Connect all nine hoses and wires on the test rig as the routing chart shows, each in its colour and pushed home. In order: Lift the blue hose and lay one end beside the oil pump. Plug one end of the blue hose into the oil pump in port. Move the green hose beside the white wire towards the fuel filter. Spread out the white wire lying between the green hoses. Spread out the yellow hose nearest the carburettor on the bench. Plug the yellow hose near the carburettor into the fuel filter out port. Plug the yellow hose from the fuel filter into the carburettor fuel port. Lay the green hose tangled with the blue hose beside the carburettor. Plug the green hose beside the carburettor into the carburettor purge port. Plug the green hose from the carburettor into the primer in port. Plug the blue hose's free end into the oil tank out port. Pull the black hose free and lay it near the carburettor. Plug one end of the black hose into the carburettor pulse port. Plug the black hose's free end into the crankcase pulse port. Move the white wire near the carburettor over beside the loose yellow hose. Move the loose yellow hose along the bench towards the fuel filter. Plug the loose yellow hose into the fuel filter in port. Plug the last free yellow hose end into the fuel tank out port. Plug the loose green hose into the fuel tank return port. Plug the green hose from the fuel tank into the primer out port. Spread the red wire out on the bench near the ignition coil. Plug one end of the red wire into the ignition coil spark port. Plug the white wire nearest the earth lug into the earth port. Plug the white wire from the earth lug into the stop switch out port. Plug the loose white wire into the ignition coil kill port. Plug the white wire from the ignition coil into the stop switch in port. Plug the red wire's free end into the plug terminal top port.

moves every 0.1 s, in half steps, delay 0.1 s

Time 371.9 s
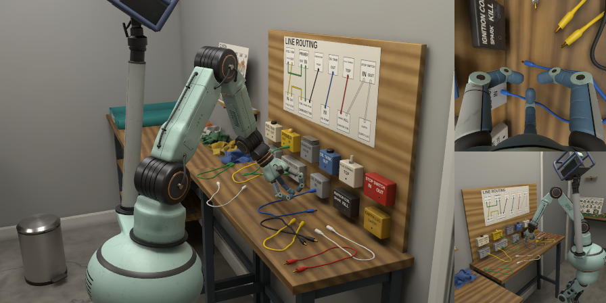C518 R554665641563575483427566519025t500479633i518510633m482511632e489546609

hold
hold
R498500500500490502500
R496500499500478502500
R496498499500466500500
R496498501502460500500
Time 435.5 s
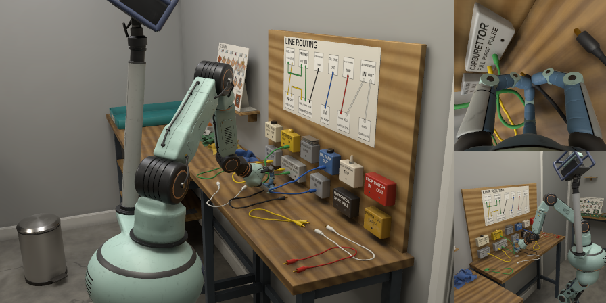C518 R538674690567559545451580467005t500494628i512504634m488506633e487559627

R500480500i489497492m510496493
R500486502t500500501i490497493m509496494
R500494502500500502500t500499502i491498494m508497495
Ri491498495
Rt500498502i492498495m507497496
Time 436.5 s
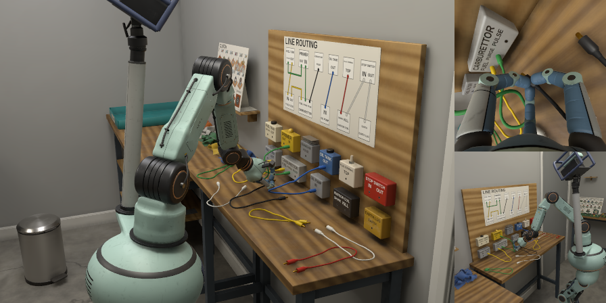C518 R538671690564564543448577464007t500492630i512503634m488506634e486555623

R499528498492500515500t500499501i495500498m504498498
R500528498490500514500i496501498
R502526500491500512500t500499501m504499498
R502518500494500509500
hold
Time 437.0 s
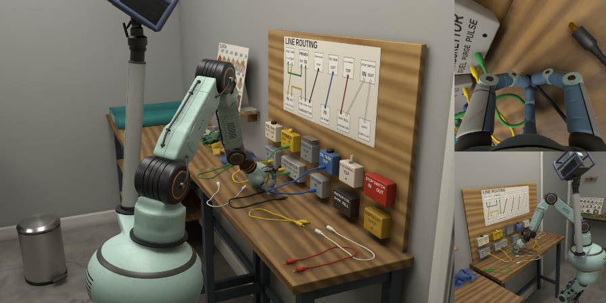C518 R538679690555574538439567458008t500491632i511504634m487506634e488557624

R500504498m503500498
hold
hold
R500500500
Rt500499501
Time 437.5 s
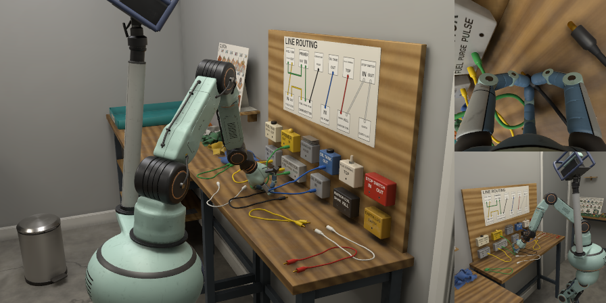C518 R538679690554575537438566458008t500490632i511504634m487505634e488558624

hold
hold
Ri497500498
Rt500496500i500502499m501502499
Rt500492501i505504499m497504499
Rt500491500i506505499m495505499
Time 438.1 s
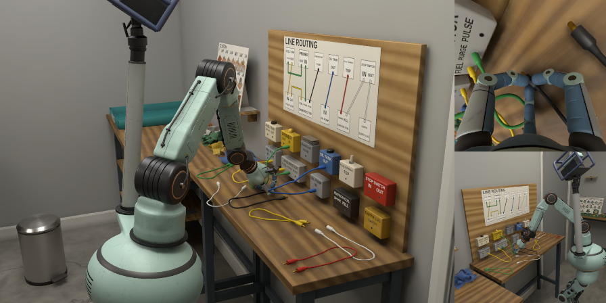C518 R538679690554575537438566458010t500488632i512505633m487506633e488558624

Rt500493500i506505500
Ri505505500m495504500
Ri504504500
Ri504504501m497503501
hold
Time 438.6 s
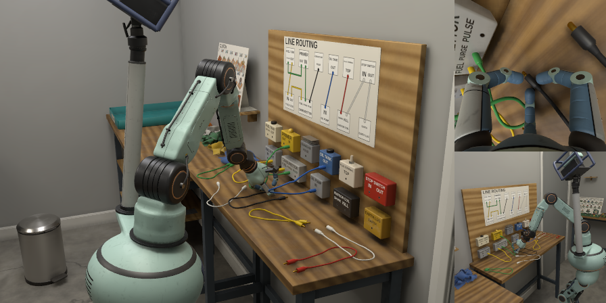C518 R538679690554575537438566458024t500479633i517509632m482509631e488557624

Rm498503502
hold
Ri502503502
Ri501503502
hold
Rm499503502
R500500500
R500490500i500503501m500503501
R496480499500500500500
R487470495i499499500m501499500
R476466490i499498499m501498499
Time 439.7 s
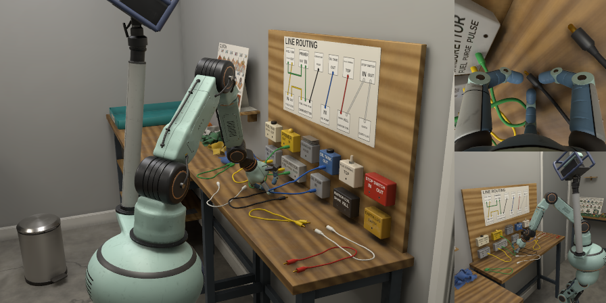C518 R537677690554575537438566458029t500479633i519513633m481513634e487556623

R464466485m501497499
R457468484i499498499m501497499
R454470485
R460474488
R469480491
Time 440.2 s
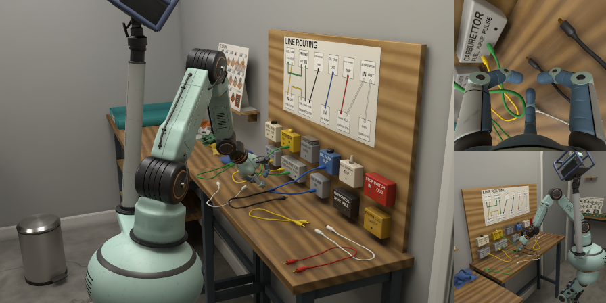C518 R527668686554575537438566458026t500479633i518510633m482510633e481548617

R479488493
hold
hold
Rm500501500
hold
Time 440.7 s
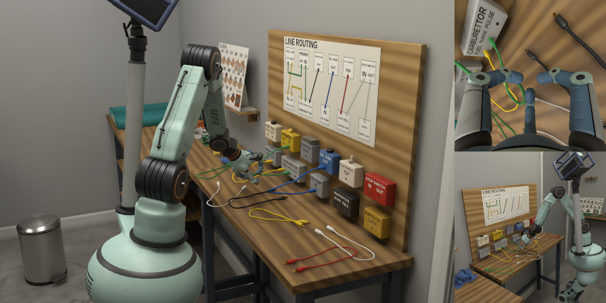C518 R523665685554575537438566458025t500479633i518510632m482510633e478545614

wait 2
R513508505
R530516511500498500500
R547528517
R559534520500496500500
R555538519m500499500
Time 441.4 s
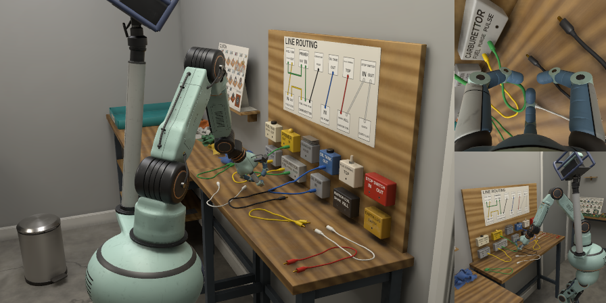C518 R529668687554575537438566457025t500479633i518510632m482511633e481548617

R542540514500498500500
R523534508
R507528504m500499499
R498516501
hold
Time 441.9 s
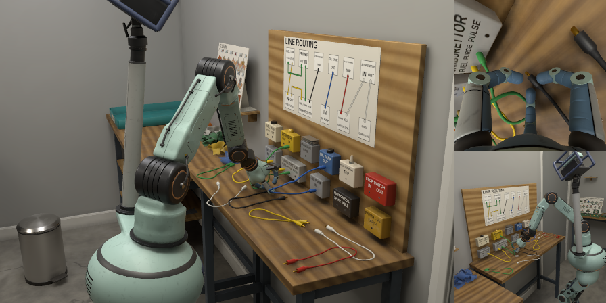C518 R538677690553576538439565456025t500479633i518510632m482511633e488557623

hold
hold
Rm499500501
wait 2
R502506499
R502510499500502500500
hold
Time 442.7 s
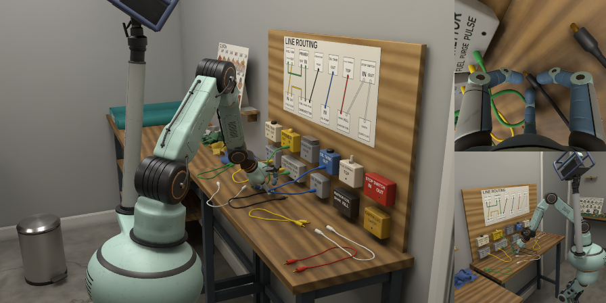C518 R538679690553575538439566456025t500479633i518510632m482510633e489557624

R500508500
Rt500505500i496499501m505499500
hold
Rt500505500i496500501
Rt500504500i495499500m505499500
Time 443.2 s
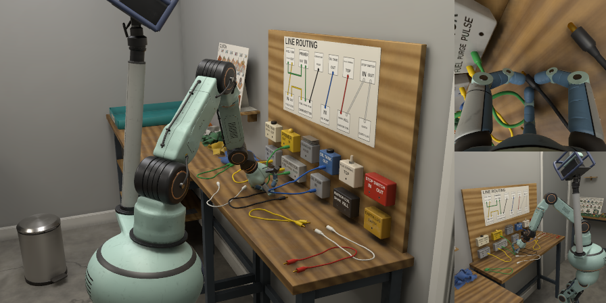C518 R538679690553576538438565456017t500483633i515507633m485507632e489557624

Rt500504500i495499500m505499500
Rt500504500
Rt500501499i496500499m503500499
Rt500504497i492497495m508497495
Rt500507495i487495491m512495492
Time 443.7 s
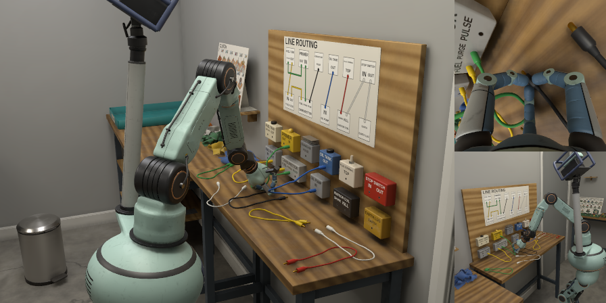C518 R538679690553576538438566456010t500488632i512505633m488505633e489557624

Rt500508495i486495490m513495491
Rt500506497
hold
Ri486495490
R502502500506502493500m514495491
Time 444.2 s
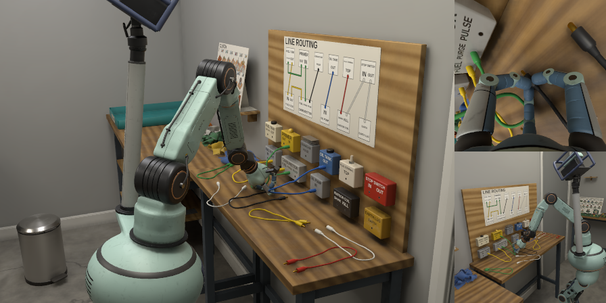C518 R538679690554576538438566456006t500494628i512504633m488504633e489558624

R502500500509502488500t500502500m513495491
R500500500512500484500t500501501i487495491m513496492
R500498500513500480500m512496492
R498496500515500481500t500499502i489496492m511497493
R498496501514500483500t500499502i490497493m510498494
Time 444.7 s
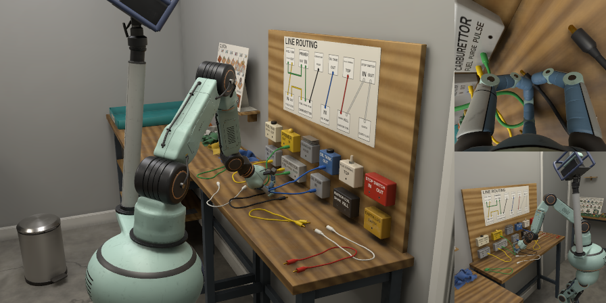C518 R538678690563564544447577463005t500495627i512504634m488504633e488559626

R498492501509500488500t500498503i491497494m509498495
R498488500i491498495
R500480500498500501500t500498503i492498495m508499496
R502476500495500505500m507499496
R502476500494500507500t500498502i493499496m506500497
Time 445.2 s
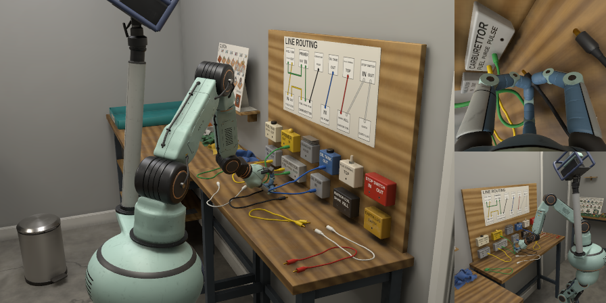C518 R538675690566559546452581466006t500493630i512504634m488504634e487559627

R502480500496500509500i494499497m505500497
R500486500i495500497
R500492500m504500498
R500496500t500499501i495500498
Ri496500498
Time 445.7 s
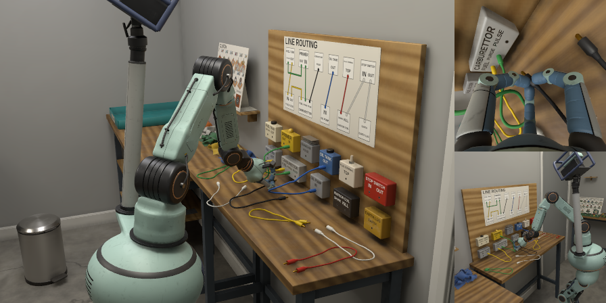C518 R538671690564563545449578464007t500491631i512504634m488506634e486555623

Rt500499501
Rt500499501
hold
Rm503499498
hold
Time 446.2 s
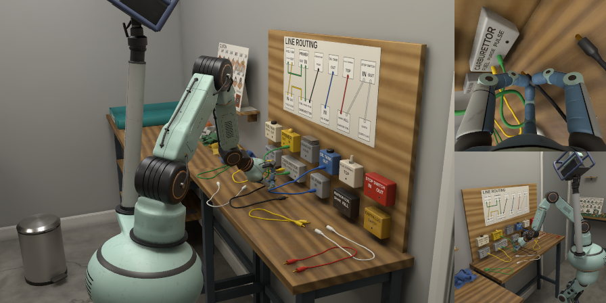C518 R538671690564563545449578464008t500490632i512505634m488506634e486555622

R501500502500502500500
R512498509498506501500
R523498516497512505500
R536498523496518507500
R543496529494522509500
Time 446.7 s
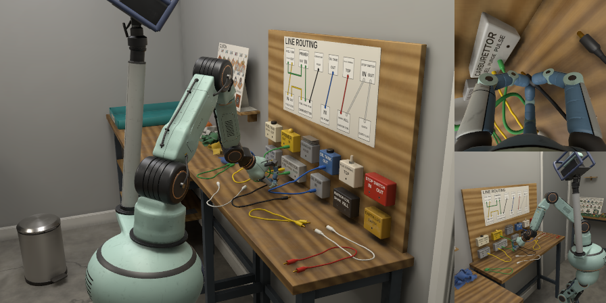C518 R541670692565565540444576466008t500490632i512505634m488506634e486555623

R544496531496520509500
R543498527497514505500
R535498519499508504500
R524498512500504502500
hold
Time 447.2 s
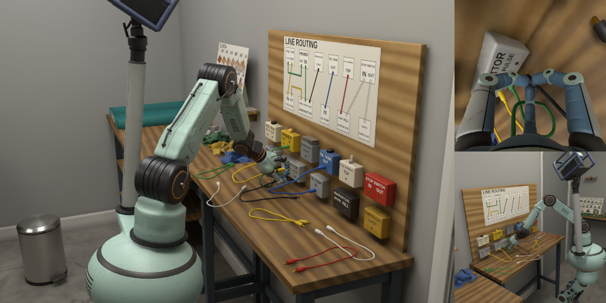C518 R552670698565570529436571472008t500490632i512505634m488506634e489561627

hold
R500500500
hold
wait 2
R506498499
R513498499500502502500
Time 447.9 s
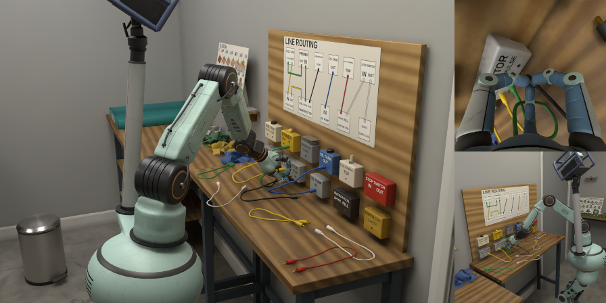C518 R553670699566570529436572472009t500490632i512505634m488506634e490561627

R515498499
R514500501500502502500
R509502504
R503504505
R501504506
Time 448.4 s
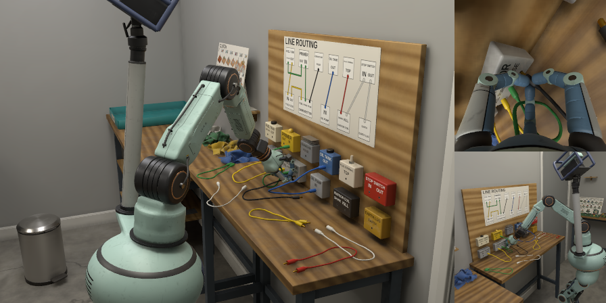C518 R556670699565571527435571473009t500490632i512505634m488506634e491562627

R503504507
R503504507
R503504505
R503500503501502494500
R504498501504502491500i496499498m504498498
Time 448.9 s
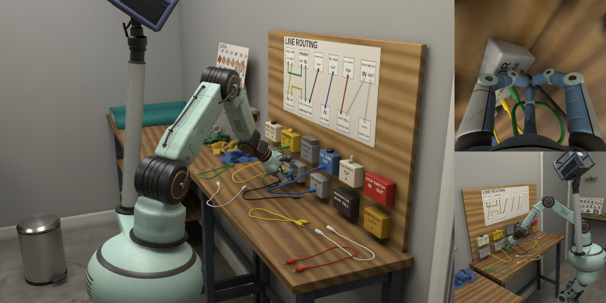C518 R557671700565571527435571473009t500490632i512506634m488507634e491564628

R502496500505502489500t500501500i495498497m505498497
R502494500505500489500
R501496502504500493500t500499500i497500498m503499498
R500500500500500500500m504498498
Ri496500498
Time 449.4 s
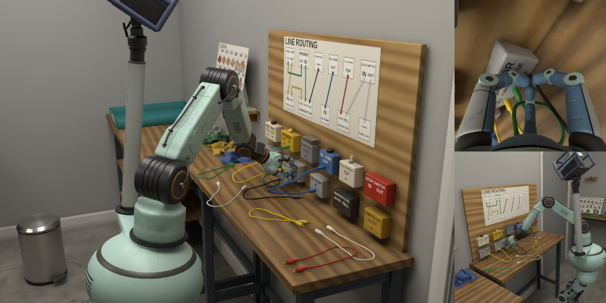C518 R557670701571564529441577476009t500490632i512506634m488507634e491564629

Ri495499497m505498497
hold
Ri494499496
Rm506497497
R502500500i493499496
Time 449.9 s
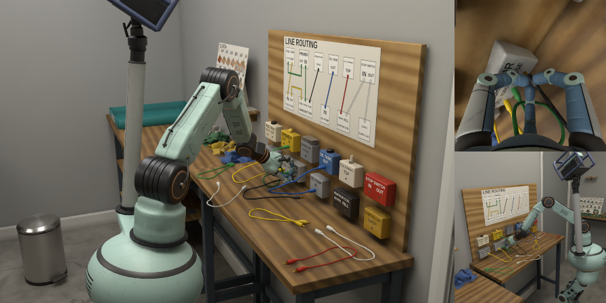C518 R557670701571565529440576475009t500489632i512506634m488507634e491564629

R503500503500502498500m507497496
Ri492499495
Rm508497495
Ri491499495
Rm509497495
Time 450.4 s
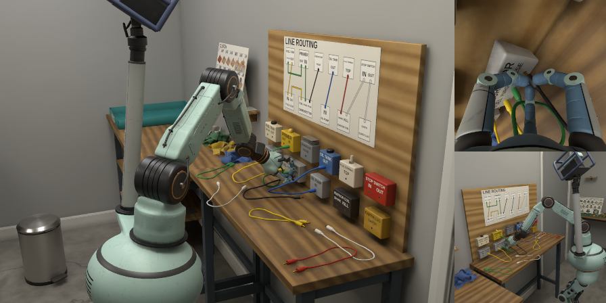C518 R557670701571564529441577476009t500489632i512506634m488506634e491565630

Ri490498494m509496494
Rm510496494
hold
R504498501i489498493m510496493
Rm511496493
R506500501i488498493
R508500502m512496492
Ri487498492
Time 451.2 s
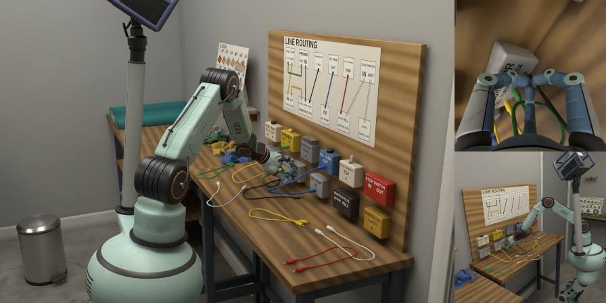C518 R558670701571564529441577476009t500489632i512506634m488506634e491565630

R508498502i487497492
Rm513495491
R507498504i486497491
R507500504t500499501m514495491
R507500504
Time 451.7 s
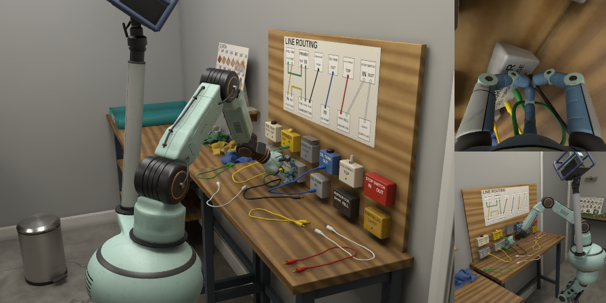C518 R558670701571564529441577476008t500490631i512506634m488506634e491565630

Rt500498502i485497490m515495490
Ri485496490
R508500502t500497502
R508500502500500500500t500497502i484496489m516495489
hold
Rt500500502i487497491m513496491
R510500502501502494500t500504501i495499497m505499497
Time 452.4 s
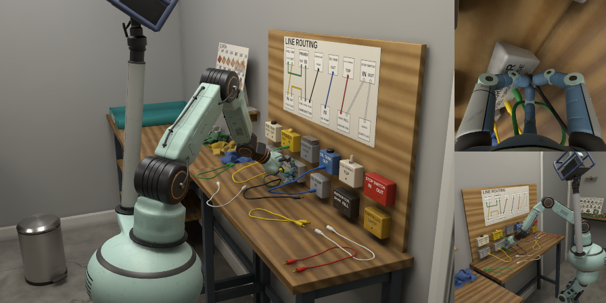C518 R558670701571564529441577476008t500490632i512506634m488506634e491565630

R508500502505502489500i497499498m503499498
R506500501508502485500t500501499i496498497m504498497
R506502501509502481500t500507494i486491489m514491489
R504502501507502479500t500514488i477487480m523487480
R504502501507500477500t500517486i473485474m527485474
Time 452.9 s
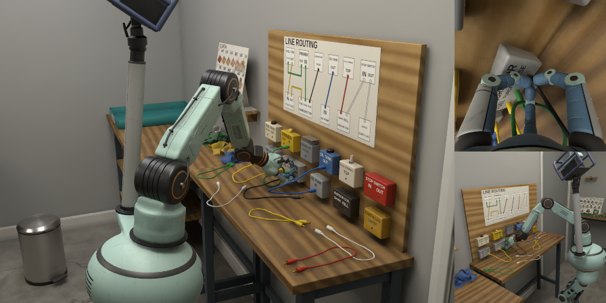C518 R559670701578555531449584480007t500494631i512507633m488507633e491567632

R506502501507500481500
R505500503505502487500t500513489m527484473
R505500503504502491500
R507502506t500511492
R509502504
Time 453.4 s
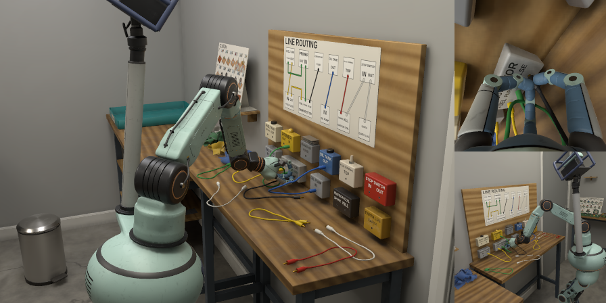C518 R559669701585542533461591485004t500499627i512507635m487507635e490571635

R510504502
R512504503
R512502501
R512498503
R511496505
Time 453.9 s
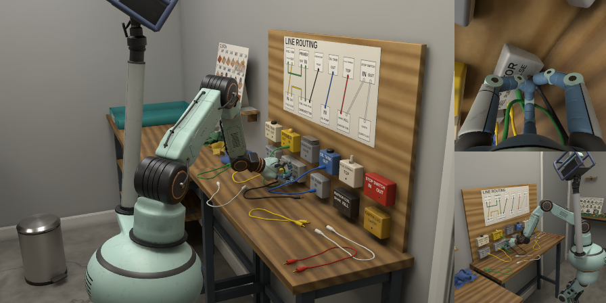C518 R559669701585542533461591485003t500501624i512507635m487506635e491571635

R511498507t500508497i473485472m528486472
R511500507
R505506503t500501506i481491481m520492482
R506506501t500499508i483492485m517494486
R500502502500500500500t500497509i486494488m515495489
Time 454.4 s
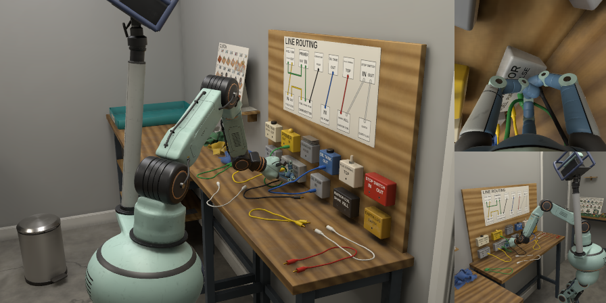C518 R560669702585541533462591485000t500507617i505501630m494500630e491571635

R501502502t500495510i489495491m512497491
Rt500494510i491497493m510498494
Rt500492511i494499496m506500496
Rt500491512i496500498m505501498
Ri496500497
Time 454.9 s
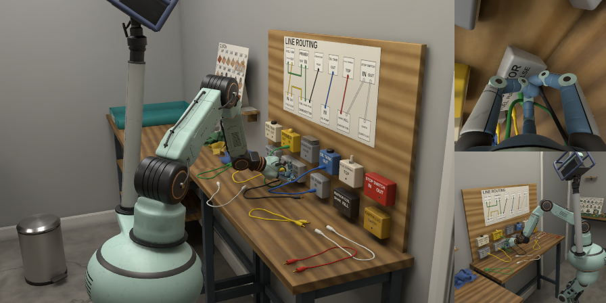C518 R560668702585541533461591485000t500507620i506501632m494500632e491571634

hold
Ri495500496
R502504500i495500496m505500496
Rt500486511i500503498m500503498
R498506500501502496500t500482510i506507499m494507499
R490508498503502486500t500477512i509509500m491509500
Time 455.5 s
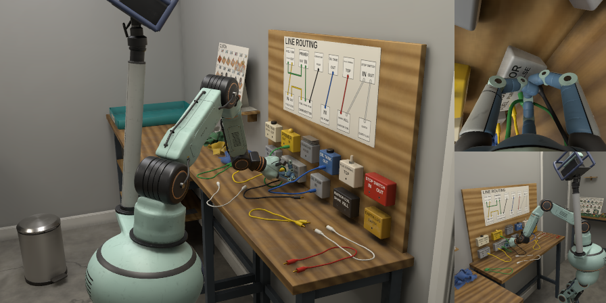C518 R560668702585541533462591486000t500504621i508501633m492500633e491571634

R482510496507502481500t500479510i507507499m492509499
R479510493507502477500m493508500
R483508494507502479500i502501500m495507501
R490504498m496505501
hold
